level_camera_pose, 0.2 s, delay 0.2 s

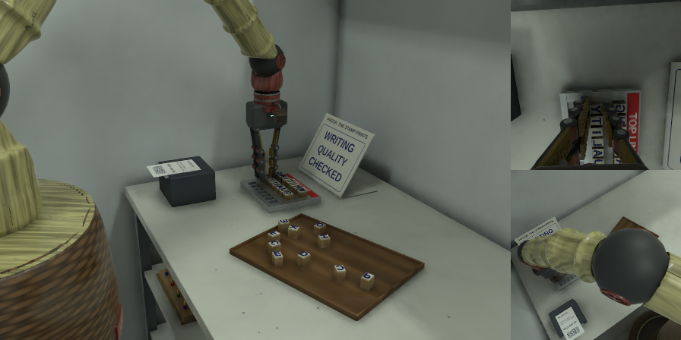R 25 487 1217, 0 100 -1, 91 1 41, 19. Base. Camera 531, 0 37 93, 100 0 0
R506622554500600499591501541019 B500500500

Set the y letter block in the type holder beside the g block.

R506622554500600499591501541035
